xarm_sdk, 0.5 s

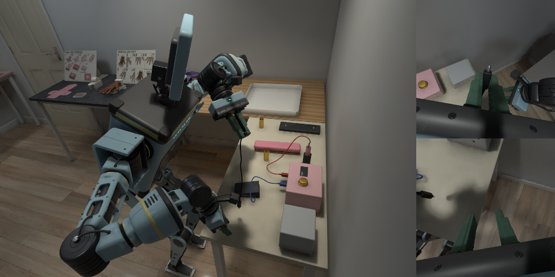R 451 -307 938, 31 19 -93, 50 -87 -1, 32. L 482 -166 1218, 60 -49 -63, -63 -77 0, 11. Base. Camera 643 -763 1649, -35 74 -58, 93 35 -11
right.set_servo_cartesian([450.6, -306.7, 937.9, -179.6, -21.0, 30.0])
right.set_gripper_position(248)
left.set_servo_cartesian([481.7, -166.5, 1218.4, -179.6, -50.7, -39.6])
left.set_gripper_position(86)
base.move(0.0, 0.0, 0.0)

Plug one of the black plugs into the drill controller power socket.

right.set_servo_cartesian([450.5, -306.7, 938.3, -179.6, -21.1, 30.0])
left.set_servo_cartesian([506.9, -186.1, 1208.2, -180.3, -50.1, -37.5])
left.set_gripper_position(2)
